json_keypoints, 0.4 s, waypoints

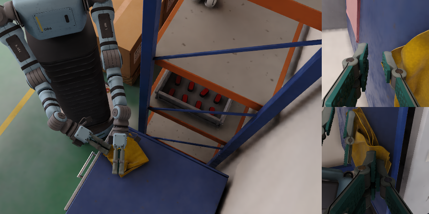R 653 57 1130, 61 67 -43, -29 -32 -90, 0. L 759 84 1155, 87 -33 -36, -34 13 -93, 21. Camera 1025 68 2367, -36 21 -91, 33 94 8
{"right": {"points": [580.7, -23.2, 1181.6, 656.4, 60.1, 1138.7, 650.6, 53.7, 1120.7]}, "left": {"points": [654.6, 122.9, 1198.7, 752.5, 86.4, 1136.2, 766.3, 81.3, 1174.2]}}

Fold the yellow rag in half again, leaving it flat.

{"right": {"points": [579.7, -21.3, 1178.5, 656.1, 60.8, 1134.8, 650.1, 54.4, 1116.8]}, "left": {"points": [657.1, 117.0, 1214.1, 752.1, 80.3, 1147.9, 766.6, 75.0, 1182.5]}}
